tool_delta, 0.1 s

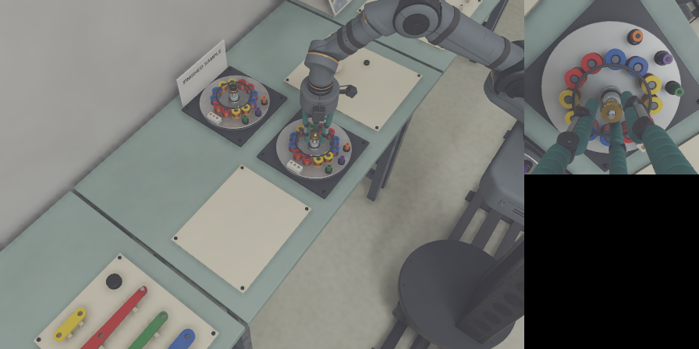R 131 1105 855, 1 100 0, 82 -1 -58, 35. Base. Camera 2035, -2 84 55, 100 2 0

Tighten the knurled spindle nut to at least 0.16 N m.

R500500500500500449500
